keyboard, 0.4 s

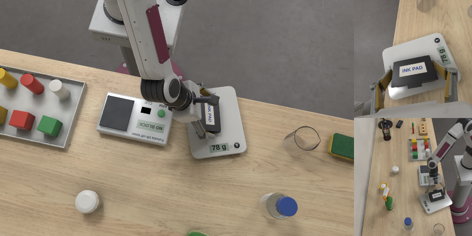R 103 869 258, 50 87 2, 4 0 -100, 124. Camera 903, 0 96 27, 100 0 0

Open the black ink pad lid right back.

> a4 r3 w1 l1
